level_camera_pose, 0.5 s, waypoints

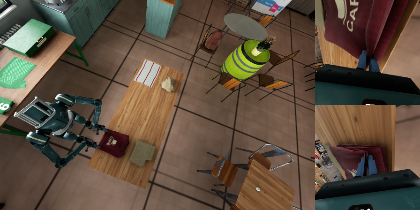R -481 1882 76, 59 78 -21, -74 62 27, 8. L -406 1882 284, 59 78 -21, -74 62 27, 9. Base. Camera 2724, 14 93 35, 99 -15 0
R380970269559578479426562527008 L398971321559578479426562527009 B500500500

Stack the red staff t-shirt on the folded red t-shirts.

R377968269555581480424558527028 L397969322554581480423558528029
